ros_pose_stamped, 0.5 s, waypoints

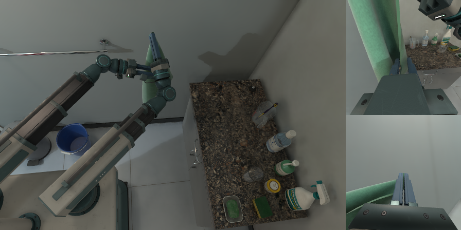R 597 -485 1418, 84 18 52, -40 -44 80, 3. L 570 -494 1221, -1 -95 -31, -100 1 1, 21. Camera -75 -443 2075, 43 -12 -90, -11 -99 7
right_pose: {position: {x: 0.5966, y: -0.4850, z: 1.4182}, orientation: {x: 0.373, y: 0.322, z: 0.763, w: 0.419}}
right_gripper: {position: 0.0027}
left_pose: {position: {x: 0.5695, y: -0.4935, z: 1.2210}, orientation: {x: 0.572, y: -0.574, z: 0.411, w: 0.417}}
left_gripper: {position: 0.0207}

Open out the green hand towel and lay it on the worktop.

right_pose: {position: {x: 0.5964, y: -0.4852, z: 1.4187}, orientation: {x: 0.372, y: 0.321, z: 0.763, w: 0.420}}
right_gripper: {position: 0.0004}
left_pose: {position: {x: 0.5733, y: -0.5011, z: 1.1897}, orientation: {x: 0.592, y: -0.611, z: 0.363, w: 0.380}}
left_gripper: {position: 0.0177}
